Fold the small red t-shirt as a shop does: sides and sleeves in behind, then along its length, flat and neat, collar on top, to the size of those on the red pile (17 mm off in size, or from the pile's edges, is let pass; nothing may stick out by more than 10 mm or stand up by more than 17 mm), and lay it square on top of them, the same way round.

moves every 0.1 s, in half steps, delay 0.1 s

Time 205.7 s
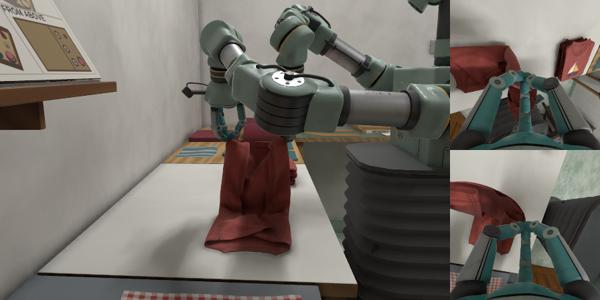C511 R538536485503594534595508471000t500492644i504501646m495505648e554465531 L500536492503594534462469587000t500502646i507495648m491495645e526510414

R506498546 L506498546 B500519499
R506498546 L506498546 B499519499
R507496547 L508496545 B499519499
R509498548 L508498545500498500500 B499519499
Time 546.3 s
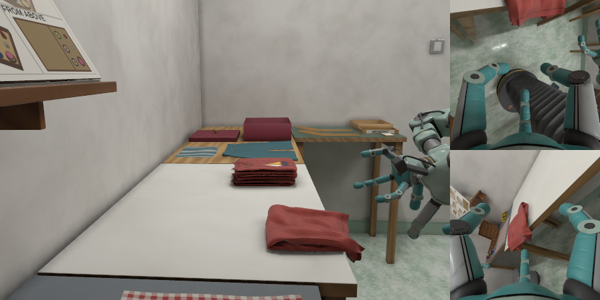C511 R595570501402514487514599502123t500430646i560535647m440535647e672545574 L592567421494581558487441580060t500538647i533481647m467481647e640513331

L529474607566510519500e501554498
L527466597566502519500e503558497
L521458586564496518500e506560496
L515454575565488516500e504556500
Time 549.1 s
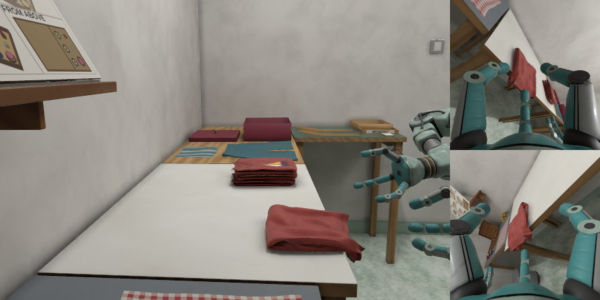C511 R595570501402514487514599502123t500430646i560535647m440535647e672545574 L588569415406512532488401502060t500538647i533481647m467481647e654556328

L506508487
hold
hold
hold
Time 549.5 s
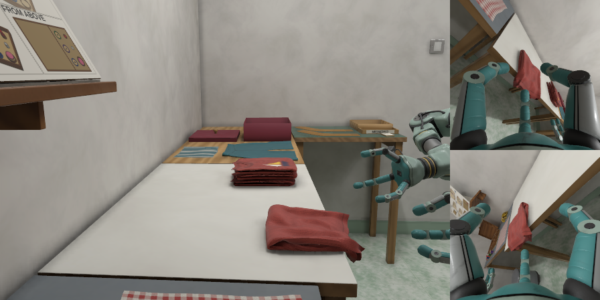C511 R595570501402514487514599502123t500430646i560535647m440535647e672545574 L588570414405514529487401504060t500538647i533481647m467481647e655557328

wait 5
R502502496t500509500i493496500m506497500 L501502503t500507500i506497500m494496500
R500506491499500502500t500514500i490494500m510494500 L499508506t500510500i509495500m491495500
R498512486i490494500m510494500 L499514513501500503500
R496516481500500504500i490494500m510494500 L497516516
R493520477t500503500i490494500m510494500 L498520519500500504500
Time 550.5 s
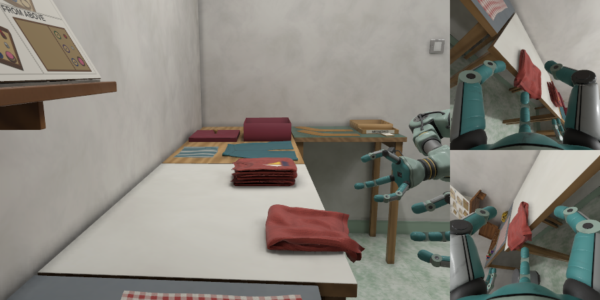C511 R595571500402513487513599502103t500442646i552530647m448530647e672547573 L588571414405514529487401504077t500547647i540477647m460477647e655558328

R492522474500500504500t500503500i496497500m504498500 L497522521500500504500
R493526473499500506500t500505500i496497500m504498500 L497524523500500504500
R492528470t500499500i499499500m501499500 L496526524502500505500
R490530467499500506500t500502500i490495499m510494499 L495528526502500505500
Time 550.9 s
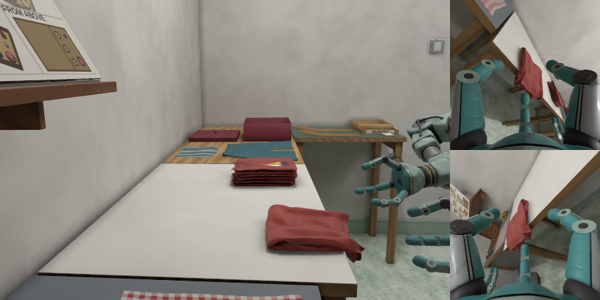C511 R593575496401511487511599502087t500447646i544525647m456526647e669552568 L587575418405511529489401504080t500548647i542476647m458476647e654562332

R490530467499502506500i498500500m502499500 L494530528502500505500
R489530465499502506500t500505500m501500500 L496532529502500505500
R489532465499500506500i499499500m502499500 L496532529502500505500
R489532465499500506500t500503500i502501500m499501500 L496532529501500507500
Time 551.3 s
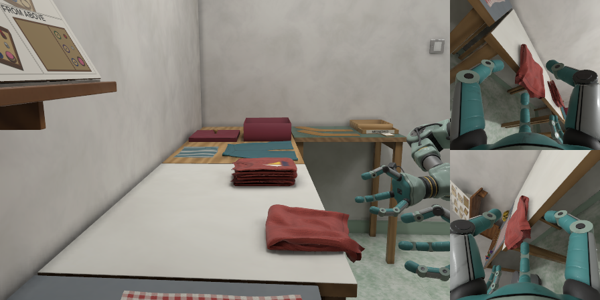C511 R592579491401508488508600501080t500449646i540523646m460523647e666557564 L586579421405509529492400503080t500548647i542476647m458476647e653566336

R491532465499500506500t500502500 L494532528501500507500
R491530465 L494532528501500507500
R490530467498500505500 L495530526502500505500
R492528470498500505500 L497528527502500505500
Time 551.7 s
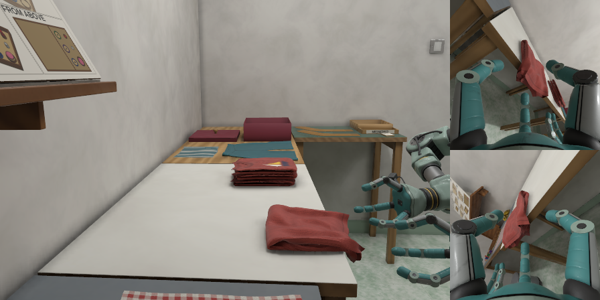C511 R590584486401505488505600501079t500452646i541524646m459524647e664562559 L585585426404505529495400502080t500548647i542476647m458476647e653571340

R491526472499500506500 L498526525
R494524475500500504500 L497522523500500504500
R494520475500500504500 L498520519
R494518480 L497518516501500503500
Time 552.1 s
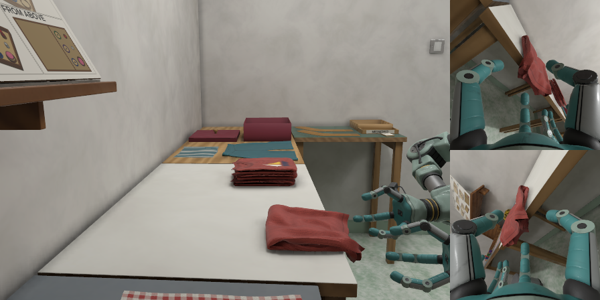C511 R588589481401502488502600500080t500452646i542524646m459524647e663567554 L584589430404503529498400501080t500548647i542476647m458476647e653575345

R496514481 L498516514501500503500
R497510488499500502500
hold
R501500498
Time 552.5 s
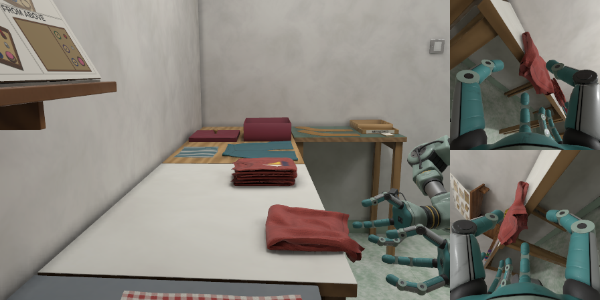C511 R587592478401500488500600500080t500452646i542524646m459524647e662570550 L583592432404501529499400501080t500548647i542476647m458476647e652577348

hold
hold
R498500499502502501500t500492500i507504500m493504500 L499500502501498503500t500508500i507496500m493496500
R496502498 L497504503501496503500
R493506497502504501500e489504484 L492508503501494503500
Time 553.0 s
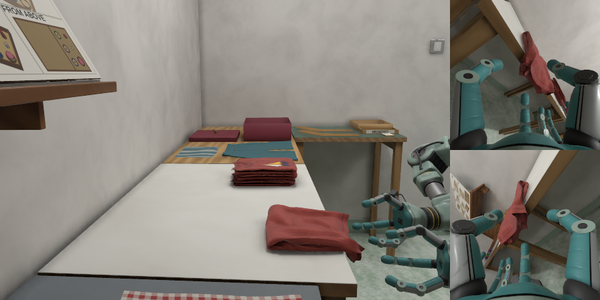C511 R587592478401500488500600500090t500446647i546527647m454527647e662570550 L583592432404500528500400500091t500554647i546473647m454473647e653578348

R490508498500506500500e489506480 L489510504502492501500
R486512496500508500500 L485512504502492501500
R485512495500510500500 L484512506500492500500
R483512494500510500500m499500500 L481514504500490500500
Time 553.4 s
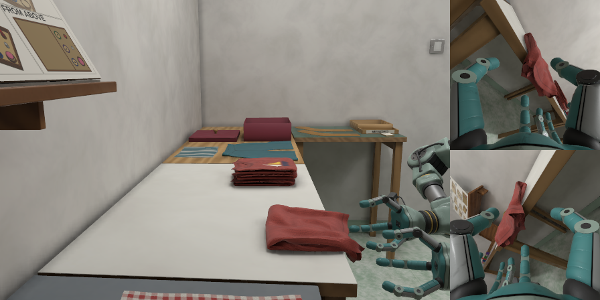C511 R585594478400500491500600500095t500444646i548528646m452528647e661571548 L581594433403499525501400499095t500556647i548472647m452472647e653579351

R480510496500512500500 L480512506500490500500
R477506497500510500500 L478508505500490500500
R475504498500510500500 L476502505500490500500
R475500498500508500500 L476500505500490500500
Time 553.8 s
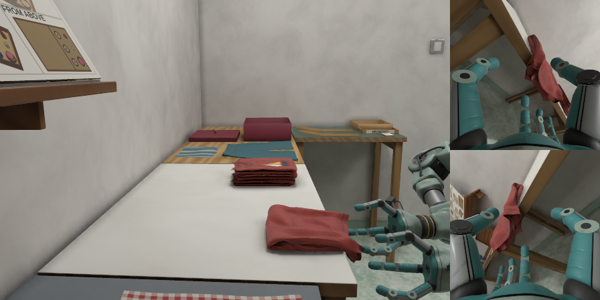C511 R581596477400500497500600500095t500444646i548528646m452528647e659574543 L577596434402499519500400500096t500556647i548472647m452472647e652582356

R475498498500508500500 L473498506500490500500
R472498499500508500500 L473498506500492500500
R472498499500508500500 L472496505500492500500
R472498499500508500500 L472496505500494500500
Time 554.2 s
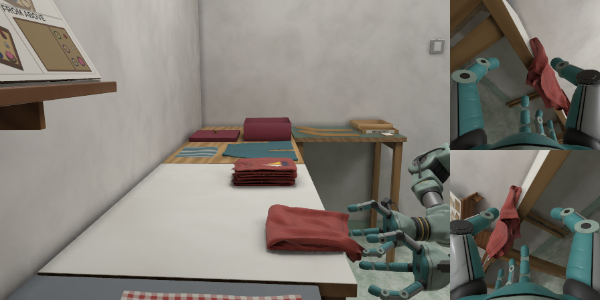C511 R577596477400500501500600500095t500444646i548528646m452528647e658574540 L573597434401499515501400500096t500556647i548472647m452472647e651582359

R474498499 L472496505500494500500
R474496499500506500500 L473496506500494500500
R474496499500506500500 L474496504500494500500
R476496500500506500500 L478496505500494500500
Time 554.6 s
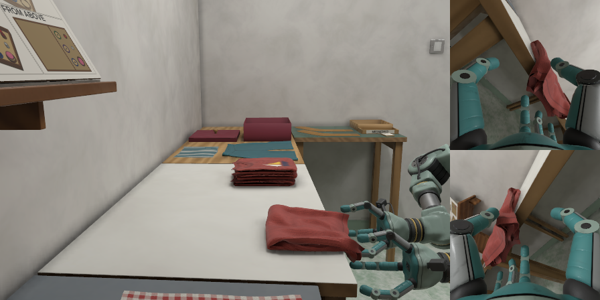C511 R573596477400500505500600500095t500444646i548528646m452528647e656574537 L569596435401500512500400500096t500556647i548472647m452472647e649582362

R478498501500506500500 L479496504500494500500
R482498501 L481498503
R485498500500504500500 L484498502500496500500
hold
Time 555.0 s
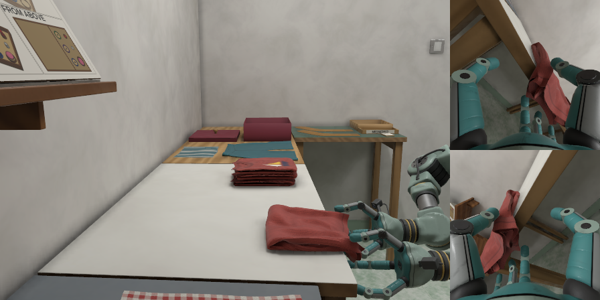C511 R569596477400500508500600500095t500444646i548528646m452528647e655574534 L565596435400499509500400500096t500556647i548472647m452472647e648582365

hold
hold
R500496500
hold
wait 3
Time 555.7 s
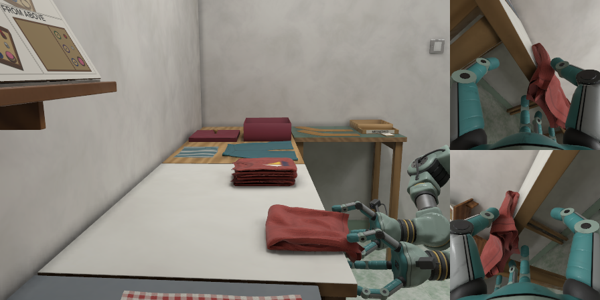C511 R568596477400500508500600500095t500444646i548528646m452528647e654574533 L564596435400500508500400500096t500556647i548472647m452472647e647582366

R503494499499500502500t500508500i493496500m507496500 L501494503t500491500i494504500m507504500
R502492496t500512500i489494500m511494500 L500492504t500487500i491506500m510506500
R502488495t500511500i489494500 L502488505i490506500m510506500
R502488495t500511500i490494500m510494500 L502488505t500489500i490506500m510506500
R502488495t500511500i490494500m510494500 L502486505t500488500i489506500m510506500
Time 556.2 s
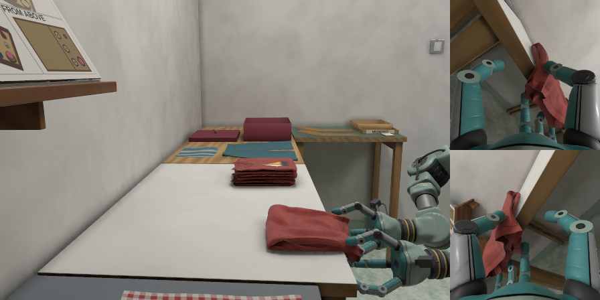C511 R568595477400500508500600500073t500455647i538522646m461522647e654575533 L564596436400500508500400500074t500544647i540477647m461477647e647582366

R501488494t500512500i490494500m510494500 L502486505t500489500i489506500m511506500
R501488494t500503499i496497499m504498499 L502486505t500495499i493504498m507504499e489492504
R501486494t500511497i486492496m514492496e490490498 L502488505t500486496i482510494m518510494
R501486494t500519494i476486490m524486490 L502488505t500478491i473515487m526515487
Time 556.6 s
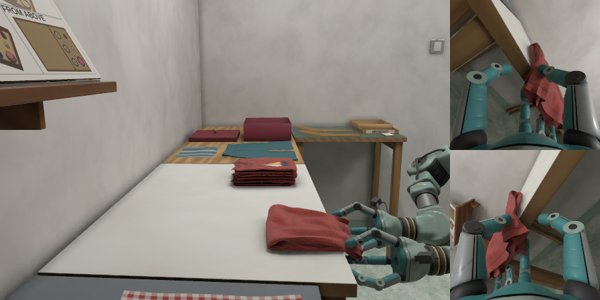C511 R568594476400500508500600500049t500467646i527516645m472516646e654574533 L564594437400500508500400500044t500531646i526485645m474485645e646582367

R501486494t500523492i473484487m527484487 L502488505t500480493i477513489m523513489
R502488495t500516494i482490491m518490491 L504488506t500491498i490506497m510506497
R502490495t500506499i496498500m504498500 L504488506t500500502i502499504m498499504
R502490495t500500502i503503505m498501504 L501488507t500502503i504497505m496497505
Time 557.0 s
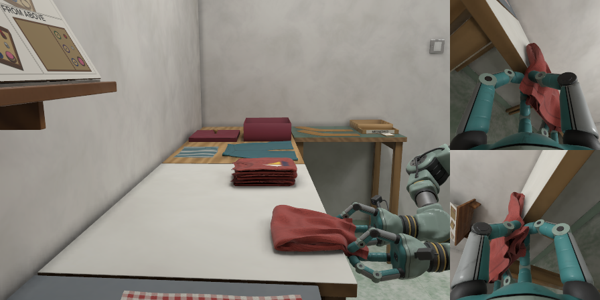C511 R568592475400499508499600500006t500485641i507503638m492505638e653573532 L565593438400500508500400500008t500515642i509495640m491495640e646581367

R501488494t500498503i505504506m496502505 L501488507t500502502i504497504m496498504
R501486494 L501488507t500499502i502499503m498499503
R501486494t500501502i502501503m499500503 L502488505t500499502i502499502m499500502
Rt500501502i501501502m499500502 L503490503t500500502i502499502m499499502
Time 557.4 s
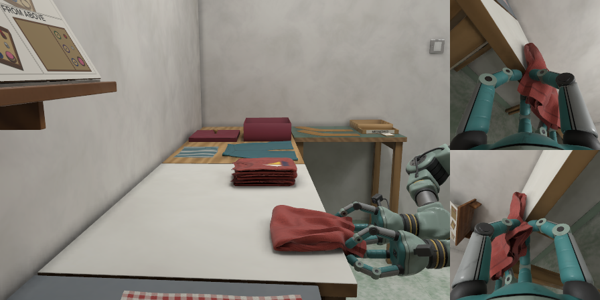C511 R568591474400500508500600500013t500483644i511507643m488507643e652573532 L564591439400500508500400500015t500516644i513492644m487492644e645581368

Ri502501502m499500502 Lt500500501
Lm499499501
Rm499500501 L502496501m499500501
hold
Rt500499501m499500501 Li501499501
Ri501501501 Lt500501500m499500500
Rt500501500i499499500m502499499 Lt500499500i499501500m502501499
Rt500509496i490494495m511494494 L502496501498500499500t500492497i490506495m510506495
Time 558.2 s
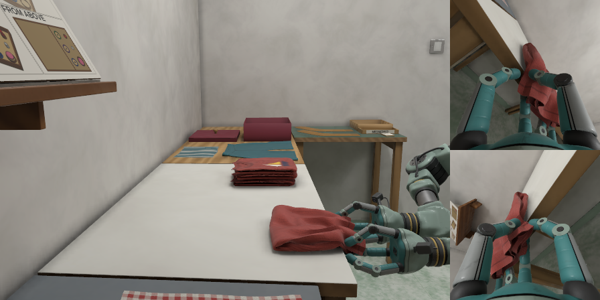C511 R568590474400499508499600500017t500483647i514508646m486508646e652573532 L565591439400500508500400500018t500516646i515491646m485491646e645581368

R500496500t500517491i480489488m520489487 L502494501t500484492i481511488m519511488
Rt500520489i476486483m524486483 Lt500480489i476514483m524514483
R500494500i481489486 L502494501
R502494501499498497500 L501494498i481511487m520511486
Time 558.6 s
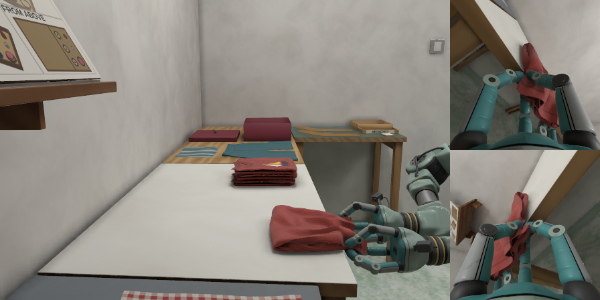C511 R568590474400499508499600500003t500488644i506503642m492506643e652573532 L565590439400500508500400500004t500511644i508496642m491495643e645581368

R502494501
R502492501 L501494498
R502492501500500500500 L502494501i481511486
L502494501
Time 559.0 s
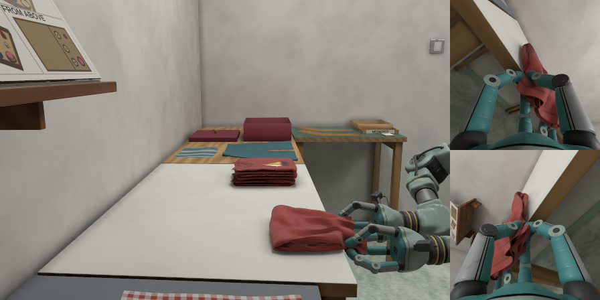C511 R568590474400501508501600500003t500488644i506504642m492506643e652572533 L565590439400500508500400500004t500511644i508496643m491495643e645581368

Rt500517490
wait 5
R500488500501500498500 L501488498502500496500
R500478500500500496500 L501478498501500494500
R499466502500500491500 L500466496500500491500t500483490
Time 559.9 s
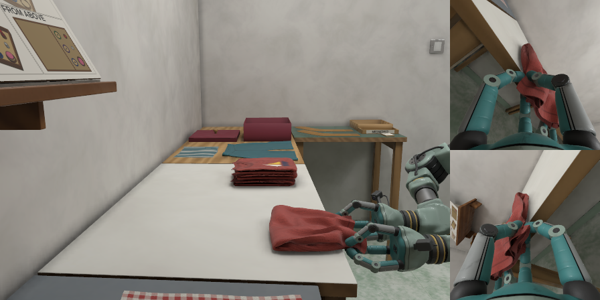C511 R568589474400501508501600500003t500488644i506504642m492506643e652572533 L565589439400501508499400500004t500511644i508496643m491495643e644580368

R498462504499502488500 L500460496499502488500
R499456506498502486500 L500456496499502487500m520512486
R499456506498500484500 L501454498498500484500
R498452505499500482500 L501452498499500482500
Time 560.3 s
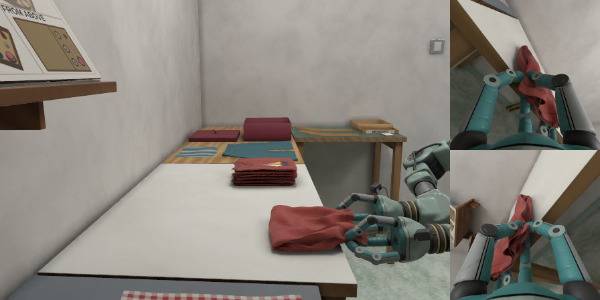C511 R568585474401506508506600499003t500488644i506504642m492506643e651570534 L564585438401506509494400501004t500511644i508496643m491495643e643578366

R497452503498500479500 L498450499498500479500
R495450502499500478500 L496448498499500478500
R495448502497500477500e477456507 L495450498497500477500
R495448502498500475500t500517490i482489486 L494448499498500475500
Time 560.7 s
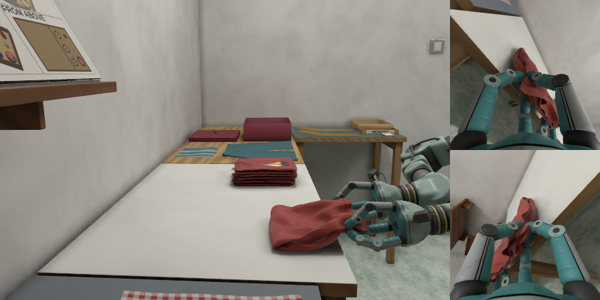C511 R567578475402516509516599499003t500488644i506504642m492506643e649565536 L564578438402516509484401501004t500511644i508496643m491495643e640575366

R494448504498500475500 L494448499498500475500
R495450502499500473500 L494448499498500475500
R495448502499500473500 L494448499497500472500
R497448501497500472500 L496448500497500472500
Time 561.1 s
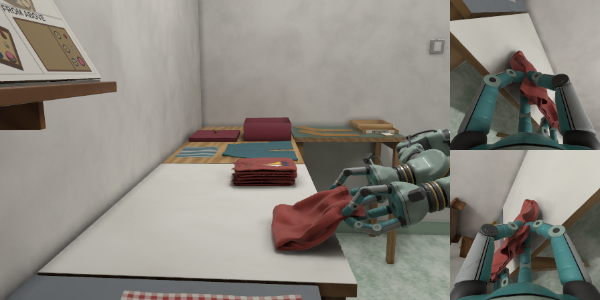C511 R566571476405529508529596498003t500489644i506504642m492506643e645558537 L563571438405529508471404502004t500511644i508496643m491495643e637570367

R498446499497500472500 L497446501497500472500
R500446500497500472500 L500446500497502472500e469456521
R503446499496500474500 L500446500497502472500e469454521
R502448501498500475500 L500448500498502475500e469452521
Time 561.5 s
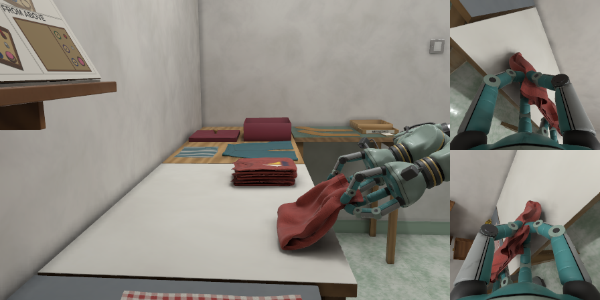C511 R565564476410543508542591496003t500489644i506504642m492506643e642552536 L562564438410543508458410504004t500511644i508496643m491495643e632565371

R503450499498500475500 L500450500498500475500
R502454501498502475500 L500452500497500477500
R502454501497502477500 L501454498497500477500
R502456501498502479500 L500458500497500477500
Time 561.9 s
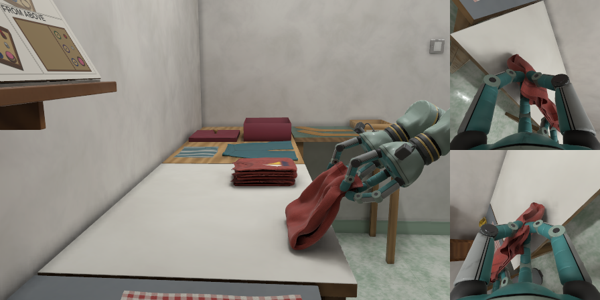C511 R565557476417556507555583495003t500489644i506504642m492506643e638543534 L561556438417556508445417505004t500511644i508496643m491495643e627556375

R503460499498500479500 L502460501498500479500
R503462499499500482500 L500462500497500481500
R503466499499500482500 L503464499498500484500
R503470499498500484500 L503470499498502486500
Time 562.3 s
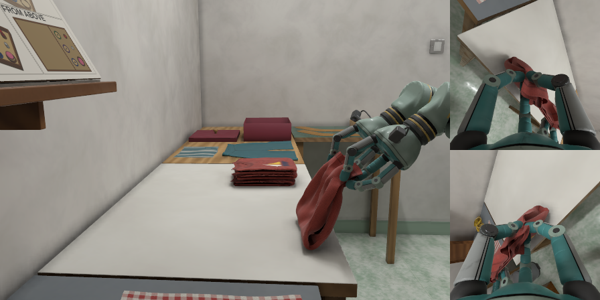C511 R565552476423563507563578494003t500489644i506504642m492506643e636537533 L561552438423564507437423506004t500511644i508496643m491495643e624551377

R503472499499500488500 L503472499499502488500
R503480499500500491500 L503480499500500491500t500483490
hold
hold
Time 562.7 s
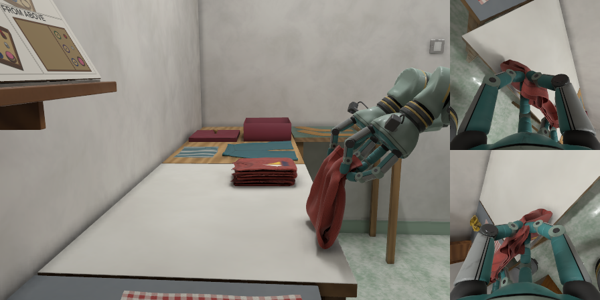C511 R565548476428569507569572494003t500489644i506504642m492507643e634532531 L561548438428569507431428507004t500510644i508496643m491495643e622546379

L503496499500500500500
hold
hold
hold
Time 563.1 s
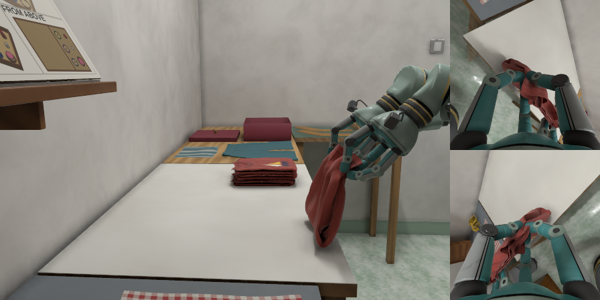C511 R565548476428569507569572494003t500489644i506504642m492507643e634532531 L561547438429570507431428507004t500510644i508496643m491495643e622546379

hold
hold
R504490502499502497500 L502490501502500496500
R501482503496502494500 L502482501501500494500
